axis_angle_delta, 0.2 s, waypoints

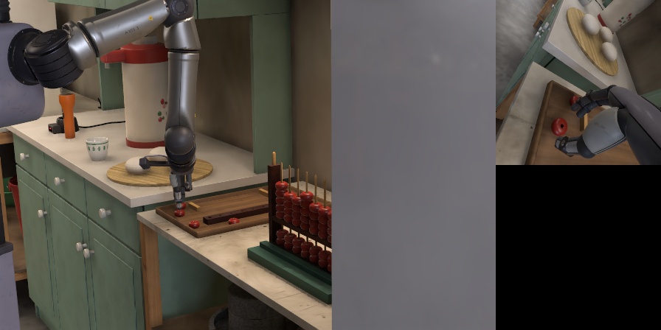R 363 -219 44, 0 0 -100, 77 64 0, 40, tips 13 13 105, 20 66 105, 5 66 106, -8 33 55. Base. Camera -1053 -1510 628, 77 59 -25, 60 -80 -3

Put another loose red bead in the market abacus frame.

position: -0.1 0.2 -1.8; rotation: 0.25 0.91 -0.33 0.2; gripper: 4.0; thumb: 0.0 0.0 0.0; index: 0.0 0.0 0.0; middle: 0.0 0.0 0.0; ring: 0.0 0.0 0.0
